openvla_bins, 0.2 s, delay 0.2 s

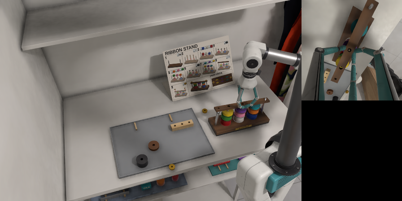R 463 27 1354, 10 71 70, 17 68 -71, 18, tips 0 -27 199, 7 8 196, -1 9 195. Base. Camera 1133, -7 -71 -70

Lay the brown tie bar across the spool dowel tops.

128 129 128 128 128 128 6 128 128 128 128 127 128 127 127 128 128 128 128
